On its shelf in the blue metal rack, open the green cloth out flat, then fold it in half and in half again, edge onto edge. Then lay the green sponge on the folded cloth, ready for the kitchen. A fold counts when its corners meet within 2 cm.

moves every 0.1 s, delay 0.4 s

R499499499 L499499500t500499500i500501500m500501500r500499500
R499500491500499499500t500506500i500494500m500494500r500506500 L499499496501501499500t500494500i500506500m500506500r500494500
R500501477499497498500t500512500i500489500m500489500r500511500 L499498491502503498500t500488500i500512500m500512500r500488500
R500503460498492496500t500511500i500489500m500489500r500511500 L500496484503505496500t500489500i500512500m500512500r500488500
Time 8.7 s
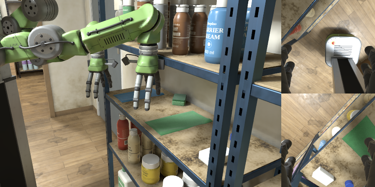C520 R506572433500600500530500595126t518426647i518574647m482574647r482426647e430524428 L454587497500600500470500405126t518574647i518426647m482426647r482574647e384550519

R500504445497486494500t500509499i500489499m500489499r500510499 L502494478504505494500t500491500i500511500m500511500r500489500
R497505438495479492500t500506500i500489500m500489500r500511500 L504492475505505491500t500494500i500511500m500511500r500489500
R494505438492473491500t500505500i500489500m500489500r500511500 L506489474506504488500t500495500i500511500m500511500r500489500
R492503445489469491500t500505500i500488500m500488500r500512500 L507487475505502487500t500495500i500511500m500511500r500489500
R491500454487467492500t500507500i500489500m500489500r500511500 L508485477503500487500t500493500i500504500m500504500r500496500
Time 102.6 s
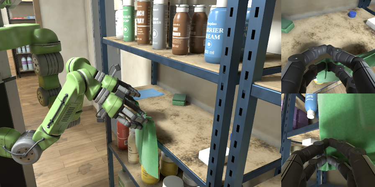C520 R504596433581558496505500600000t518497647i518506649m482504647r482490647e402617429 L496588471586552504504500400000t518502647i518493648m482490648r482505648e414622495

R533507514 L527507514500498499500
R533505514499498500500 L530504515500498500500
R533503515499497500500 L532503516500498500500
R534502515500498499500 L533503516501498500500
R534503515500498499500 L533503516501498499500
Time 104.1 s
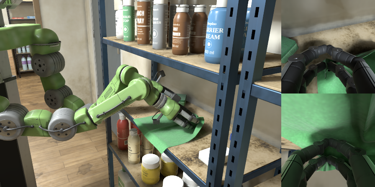C520 R552606454582558504495500600000t518497647i518506649m482504647r482490647e430598437 L540598491585552512514500401000t518502647i518493648m482490648r482505648e435620501

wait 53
Ri500457468
Rt500524484i500463473m500466476r500535477 Lt500477485i500535476m500536476r500464475
Rt500505494i500485489m500488491r500515491 Lt500496494i500514490m500516490r500487490
Rt500486498i500511497m500513498r500492498 Lt500514499i500490498m500493498r500512498
Rt500480500i500520499m500521500r500485500 Lt500520500i500482499m500485499r500520499
Rt500481501m500523501r500481501 L499499499t500520501m500481500r500522500
Rm500515501r500488501 Lm500487501r500515501
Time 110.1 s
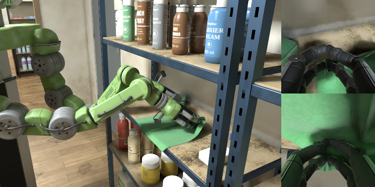C520 R552606455582557504495500600000t518496647i518506648m482504647r482490647e430598437 L541598491585551512514500401000t518503647i518493647m482490647r482506648e435620502

Ri500505500m500505500r500496500 Lm500495500r500505500
hold
hold
hold
R500499500 L495501498
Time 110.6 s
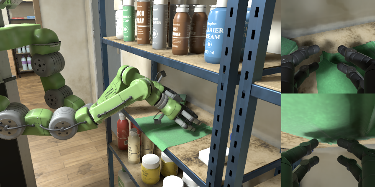C520 R553606454582557504495500600034t518475646i518525647m482526646r482474646e430598437 L541598491585551512514500401034t518525646i518476646m482474646r482527646e435620502

R501499500 L490504496
R502499501 L484510494
R504499501 L479514492
R506501502 L485516494
R508502503 L497515499
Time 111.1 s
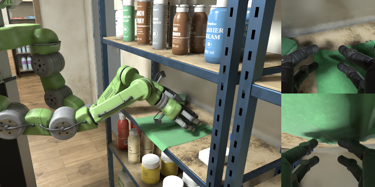C520 R553606455582557504495500600035t518475646i518525647m482526646r482474646e431597437 L539600491585551512514500401035t518526646i518475646m482474646r482526646e434621501

R509501504 L511511504
R509500504 L522505508
R508500503 L528499511
R507498503 L528498512
R504494502 L523493510
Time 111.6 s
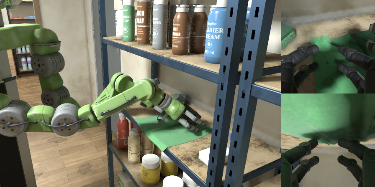C520 R557607456582557504495500600035t518475646i518525647m482526646r482474646e433593438 L535607489585551512514500401035t518526646i518475646m482474646r482526646e428626502

R500488500 L516485506
R496485498 L508480503
R494485497 L502480501
R495490498 L499487500
L499493499
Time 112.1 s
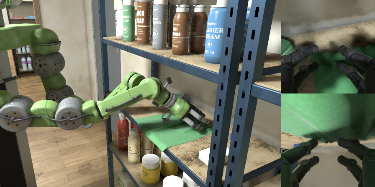C520 R561605458582557504495500600035t518475646i518525647m482526646r482474646e436588439 L549605495585552512514500401035t518526646i518475646m482474646r482526646e438621503

hold
hold
R498499499
hold
R498499499499499500500
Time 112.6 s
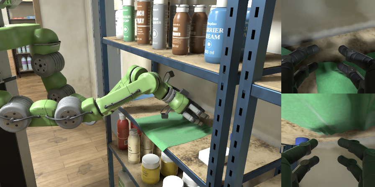C520 R560601457582557504494500600035t518475646i518525647m482526646r482474646e436588439 L550600495585551512514500401035t518526646i518475646m482474646r482526646e441618503

R498499498494496499500 L497499499
R497498495487491498500 L496499499
R496497492476483497500 L493498498500500499500
R495495490467477496500 L491497497500500498500
R495495489462474496500 L490498496500501498500
R496494490459473495500 L490498496501501498500
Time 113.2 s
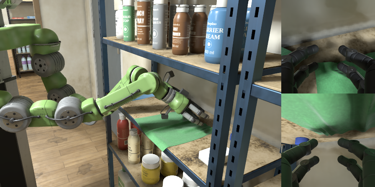C520 R559601457582557504490507599035t518475646i518525647m482526646r482474646e435589439 L549600495585551512514500401035t518526646i518475646m482474646r482526646e440618503

R496493491458473495500 L490498497501500498500
R496493491458474495500 L490498497500500498500
R497491492458474495500 L490498496500500498500e496507498
R497492494457474495500 L490498496500500498500
R496493495457474495500 L490499496501500498500
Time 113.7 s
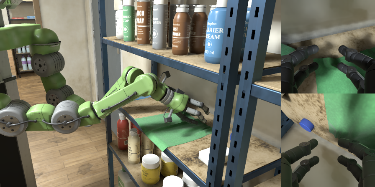C520 R558599452584554505455564562035t518474646i518525647m482526646r482474646e433592436 L545599494587549512513500401035t518526646i518475646m482474646r482526646e436621503

R496496496457475495500 L491498496
R496500497457476494500 L491501495500501498500
R496504498457476494500 L491502495500500498500
R495506499456476494500 L492503495500500498500
R495507500456477493500 L492502494500500498500
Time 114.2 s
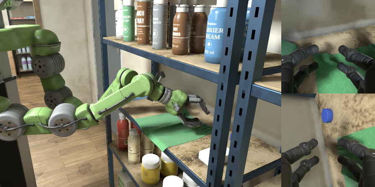C520 R557596448587550505453585475035t518474646i518525647m482526646r482474646e431593434 L541599492588545512513500401035t518526646i518475646m482474646r482526646e433624502

R494509501458479493500e489509499 L492502494501500498500e496504499
R494508501461481494500 L493502495501500498500e494506499
R494507501471486496500 L495502497500500498500e495504500
R496504501482491497500 L496501498e496502500
R498502500491496498500
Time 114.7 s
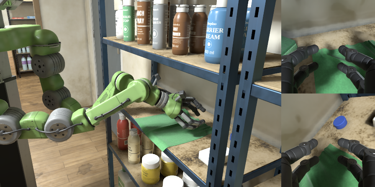C520 R555599448590544505487537408035t518474646i518525647m482526646r482474646e426599433 L537600489590542511513500401035t518526646i518475646m482474646r482526646e428627502

hold
hold
hold
hold
hold
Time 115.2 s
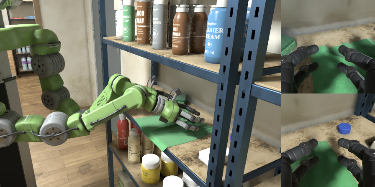C520 R553601448591540505506500400035t518474646i518525647m482526646r482474646e424601433 L535601488591541512513500401035t518526646i518475646m482474646r482526646e427628502

R498498499
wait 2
R499500500 L499500500
R502503501502500500500 L501503501498500500500
R506507502504501500500 L502507502497500499500
R509511502505501500500 L504511503495500499500
R509512503505501500500 L505513504495500499500
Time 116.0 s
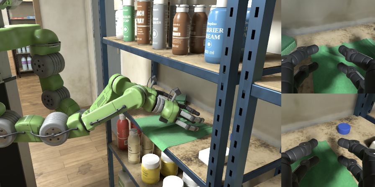C520 R553601448591540505506500400035t518474646i518525647m482526646r482474646e424601433 L535601488591541512513500401035t518526646i518475646m482474646r482526646e427628502

R505512501 L503512503
R501509500502500500500 L500509501499500500500
R499506500501500500500 L499506500499500500500
R499504500 L499504500
R500503500 L501502501
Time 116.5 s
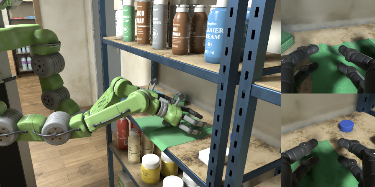C520 R557606450591540507504507400035t518474646i518525647m482526646r482474646e426601434 L537606489591540509513493401035t518526646i518475646m482474646r482526646e425631504

R502503500 L505501503
R505503501m500500501 L510501505m500500501
R507503501 L514501507
R507503502 L516501508
R507503502 L516501508
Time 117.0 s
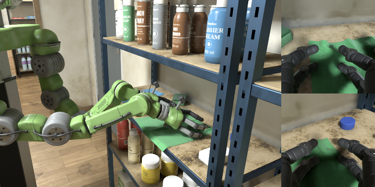C520 R558608450591540507504508400035t518474646i518525647m482525646r482474646e427601434 L538608490591540508513492401035t518526646i518475646m482475646r482526646e425631505

R508503502 L516501508
R508503501m500502501 L516501508m500497501
R508503501 L516501509
R507503501 L515501508m500497501
R505503501 L512501506m500496501
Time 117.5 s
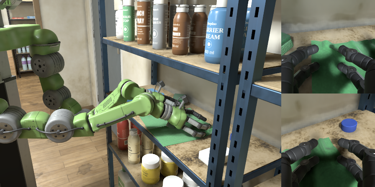C520 R562608450591540507504507400035t518474646i518525647m482524646r482474646e430597434 L546609494591541509513492401035t518526646i518475646m482476646r482526646e430629506

R503503501m500502501 L508500504m500496501
R501499500 L503496501m500496501
R499494499m500503500 L500492500m500497501
R497487499m500502500 L497485499m500498501
R496481498m500501500 L496480498m500501500
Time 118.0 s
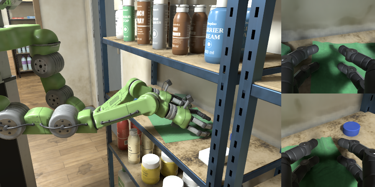C520 R566608451591540507504508400035t518474646i518525647m482525647r482474646e433593435 L553608498591541509513492401035t518526646i518475646m482476646r482526646e435627507

R496482498m500499500 L496480498
R497486498 L497486499m500502499
R498492499 L498493499
L499497499
hold
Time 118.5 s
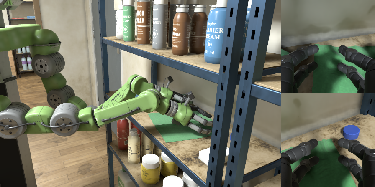C520 R565603451591540507504508400035t518474646i518525647m482527647r482474646e433592434 L553603498591541508513492401035t518526646i518475646m482473647r482526646e437624506

R498499500
R497499499 L498499499
R493499497 L493499499
R487499494499501500500 L486499498501500500500
R476499490498502500500 L474499496
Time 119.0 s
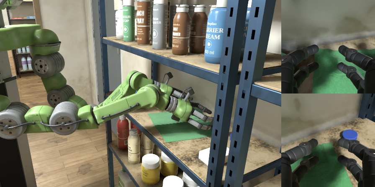C520 R565601451591541507504508400035t518474646i518525647m482526647r482474646e433591434 L553600498591541508513492401035t518526646i518475646m482474646r482526646e438623506

R467498486498502500500 L464498495502500500500
R460498482498502500500 L456498494503501500500
R457498480498503500500 L453498493
R456499480498503500500 L452499494502500500500
R457499480497503500500 L453499494503500501500
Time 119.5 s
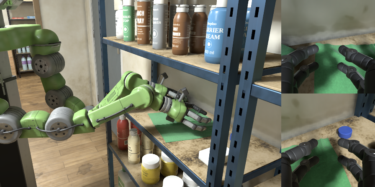C520 R556601447591541505502506400035t518474646i518525647m482526647r482474646e426599433 L543600497591541509512494401035t518526646i518475646m482474646r482526646e431627506

R460499481497503500500 L456499494503500501500
R464499483498503500500 L460498495502500501500
R473499487 L470499496
R483500492499501500500 L482499497501500500500
R492500496 L492500499
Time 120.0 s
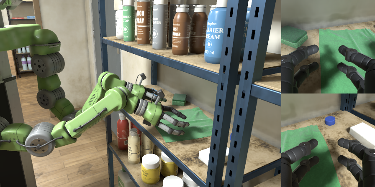C520 R533600437591540498498501400035t518474646i518525647m482526647r482474646e409612429 L518600493591540510511498401035t518526646i518475646m482474646r482526646e415632507

L497500500
hold
hold
R499503505 L501503497
R500508510 L504508494
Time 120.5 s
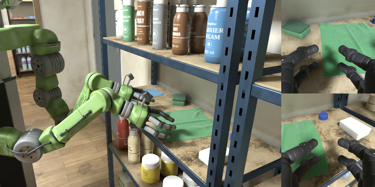C520 R525600433592540496496500400035t518474646i518525647m482526647r482474646e403615428 L510600492591540510511500401035t518526646i518475646m482474646r482526646e409633508

R501515515500499500500 L508514491
R502518518 L509518490
R501516513500499500500 L506517493
R499512507 L502513496
R498508502 L500508498
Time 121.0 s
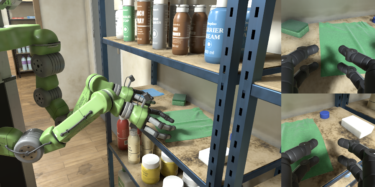C520 R526603437591540497496500400035t518474646i518525647m482526647r482474646e402616429 L512603490591541510511500401035t518526646i518475646m482474646r482526646e409634508

R499504500 L499504499
L499502500
Rm500499499
hold
hold
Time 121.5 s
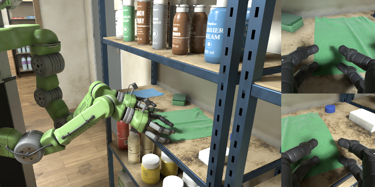C520 R526609440592540497497500400035t518474646i518525647m482526647r482474646e401618430 L514609488591540510511500401035t518526646i518475646m482474646r482526646e407636508

R500504502t500505500i500495500m500495500r500504500 L500502498t500496500i500504500m500505500r500496500
R500504504m500496500 L500502496
R500504505t500505500i500495500r500504500 L500502495t500496500r500496500
R500504505t500505500i500495500m500496500r500504500 L500502495t500496500i500504500m500505500r500496500
R499504504t500505500i500495500m500496500r500503501 L500502496t500496500i500504500m500505500r500497500
R499504504t500505500i500495500m500496500r500503501 L500502496t500496500r500497501
R499503505t500505500i500495500m500495500r500503501 L500502495t500496500i500504500m500505500r500497501
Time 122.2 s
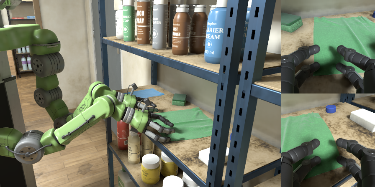C520 R526609442592540497497500400025t518479646i518521647m482523646r482479646e401618431 L514609487591540510511500401028t518522646i518478646m482478646r482522646e407636508

R500503505t500505500i500495500r500504500 L500501495t500496500i500504500m500505500r500497501
R500503504t500505500i500495500m500496500r500504500 L500501496t500496500m500505500r500496500
R500503503t500505500i500495500m500495500r500504500 L500501496t500496500i500504500m500505500r500496500
Rt500505500i500495500r500503501 Lt500496500i500504500m500505500r500496500
R499502501t500505500i500495500m500495500r500503501 Lt500496501m500505500r500497501
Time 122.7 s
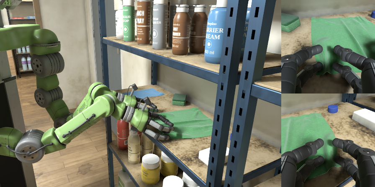C520 R526609444592540497497500400011t518487646i518514647m482518646r482485646e401618432 L514609485591540510511500401016t518516646i518484646m482484647r482515646e408636507

Rt500505500i500495500m500495500r500504500 L500500500t500496501i500504501m500505500r500497501
Rt500505500i500495500m500495500r500505500 Lt500495500i500504500m500505500r500496500
R500502500t500505500i500494500m500495500r500505500 Lt500494500i500504500m500505500r500495500
R500500500t500505499i500493499m500495500r500505500 L499499500t500494500i500505500m500506500r500495500
R499495500t500505499i500492499m500495500r500506500 L499493500t500495500i500505500m500506500r500494500
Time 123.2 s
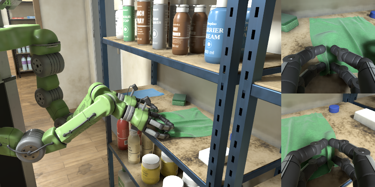C520 R526609445592540497497500400000t518494647i518508647m482513647r482490647e401618432 L514609483591540510511500401005t518510647i518489646m482490647r482510647e408635506

R499489500i500492498m500494500r500507500 L500487500t500495499i500506500m500508499r500493499
R499484500m500493499r500507499 L499484500i500507499r500491498
R499483500i500493497m500491498 L498484500i500508499m500505498r500495498
R499489500t500509496i500487494m500489495r500511494 L498489500t500490495i500514493m500516492r500484492
R499496500t500517491i500475487m500477488r500524487 Lt500480489i500527484m500530482r500471483
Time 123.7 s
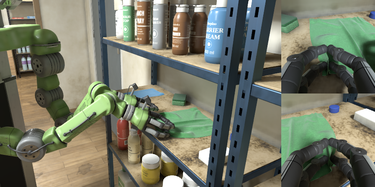C520 R526607445591540497497500400000t518495648i518507649m482510648r482494649e402617432 L514606483591541510511500401000t518504648i518492648m482493649r482509649e410634505

Rt500526484i500463476m500464477r500536476 Lt500471482i500538473m500541471r500459472
Rt500531479i500456467m500457469r500543467 Lt500470480i500540470m500544467r500456468
hold
hold
hold
hold
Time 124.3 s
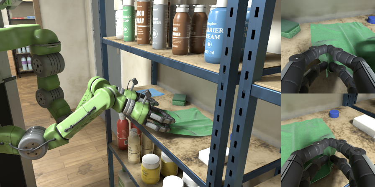C520 R527603445591540497497500400000t518497647i518506649m482510648r482494648e403615432 L514602484591540510511500401000t518502647i518493648m482493649r482508648e412633504

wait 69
R495496498 L497496499
R491491496500501501500 L493491497500501501500
R484484493 L487484494500502501500
R478477490500501502500 L481478491500502502500
R472473488500502502500 L477472490500502502500
R469469486500503502500 L474469488500502502500
R467468486500502503500r500543468 L473468487500502503500
R467468485500502503500 L473468487500503503500
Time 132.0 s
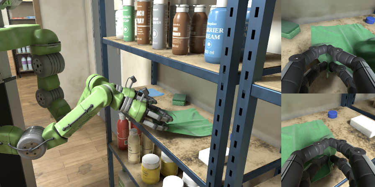C520 R522598443591541497496500400000t518497647i518506649m482510648r482494648e401614432 L510598482591542509509500400000t518502647i518493648m482493649r482508648e413630502

R467469485500503503500 L473469488500503503500
R466469485500503503500 L473470488500502503500
R465470485500503504500 L472471487500502503500
R464471484500503504500e499487497 L471471486500503502500e497485492
R464472484501503503500e505490497 L471472486499503502500e497489491
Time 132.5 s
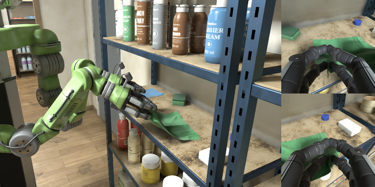C520 R505582435589545493492500400000t518497647i518506649m482510648r482494649e397609430 L497582475589546504505500400000t518502647i518493648m482493649r482508648e414620495

R465473485501502503500 L472473487500503503500
R468476487500502503500e507487498 L474475488500502504500e495482493
R472479488500502503500 L477479490500502503500
R480485492500502502500e507491499 L484485493
R488491495 L490491496500501501500
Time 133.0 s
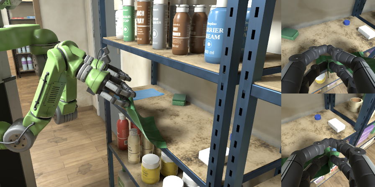C520 R487567427586550490488500401000t518497647i518506649m482510648r482494648e396603428 L482567468587549500500500400000t518502647i518493648m482493649r482508648e411606488

R497499500 L497499500
R503506503 L502506503500499500500
R509514507500499500500 L507514507500498499500
R513520509500498499500 L510520510500498498500
R516525512500497498500 L513526512500498498500
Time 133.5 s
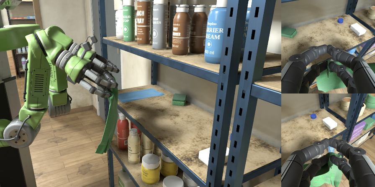C520 R476559422585552488485500401000t518497647i518506649m482510648r482494648e398599427 L473559464585553497497500400000t518502647i518493648m482493649r482508648e408599486

R519528514500497497500 L515529513500497498500
R520530514499497497500 L516530514500497497500
R520530514499497497500 L516530513500497497500
R522528513500497497500 L518528512500497498500
R525525512500497498500 L521525512500496499500
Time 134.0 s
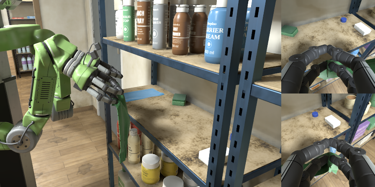C520 R483569427586551490489500401000t518497647i518506649m482510648r482494648e398609429 L478569468586551500500500400000t518502647i518493648m482493649r482508648e410611489

R529521511500497499500 L525521511500497499500
R532518511500497499500 L528517510501497499500
R533515510500497499500 L530515510
R534514510500497499500 L531514509500498500500
R535512509500497500500 L531512509500498500500
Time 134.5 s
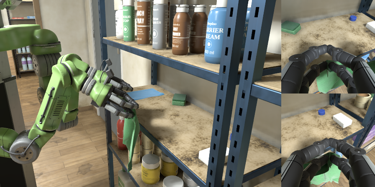C520 R496584434588547494494500400000t518497647i518506649m482510648r482494649e399619430 L489584475588547505506500400000t518502647i518493648m482493649r482508648e412624496

R535510509 L532510509500498499500
R535507509500499499500 L534508510
R536505510500499499500 L535505510500499500500
R537502510 L536502510
R537500510 L537500510
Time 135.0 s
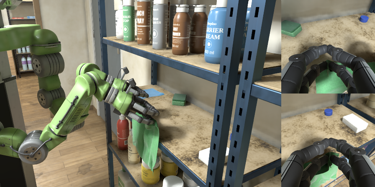C520 R515593439588547499499500400000t518497647i518506649m482510648r482494649e407617431 L506592480588547509510501401000t518502647i518493648m482493649r482508648e419627498

R537499510 L537500510
R537499511 L537500510
R537500511 L536500511
R537501510 L537500511
R536502509 L537503510
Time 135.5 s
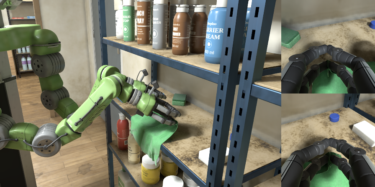C520 R535595445588547499499500400000t518497647i518506649m482510648r482494649e419609434 L527595486587548511512500401000t518502647i518493648m482493649r482508648e430625499

R535504509 L536504509
R532504509 L532504508
R527503507 L526503507
R519501505 L518502505
R511500502 L511500502
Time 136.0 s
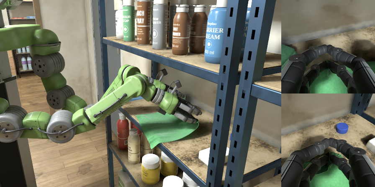C520 R556597451588547499499500400000t518497647i518506649m482510648r482494649e432596438 L547596492587548511512500401000t518502647i518493648m482493649r482508648e441620502

R504499500 L504499500
L500499499
hold
hold
hold
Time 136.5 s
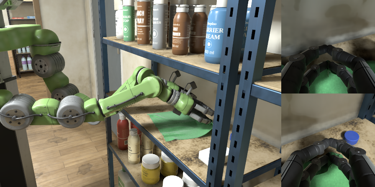C520 R568599454588547499499500400000t518497647i518506649m482510648r482494649e438586439 L559598495587547511512500401000t518502647i518493648m482493649r482508648e446617503

hold
R498499499
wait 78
R496497499 L495497499500500499500
R493495498500500499500 L491495498500500498500
R488491498500501497500 L485491496500501498500
R484488498500502496500 L479487495500501497500
R479487497500502496500 L473487493501500496500
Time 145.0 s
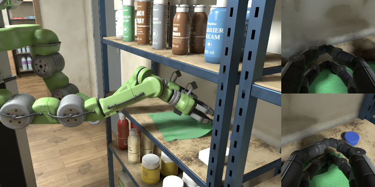C520 R567599454588547499500500400000t518497647i518506649m482510648r482494649e438586439 L558598495588547511512500401000t518502647i518493648m482493649r482508648e445617503

R475487496500501496500 L469488492501500496500
R472490495500500497500 L467490492501500496500
R470494494500500497500 L467493492500500497500
R468499494 L467498492500499498500
R468503494500499499500 L467503492
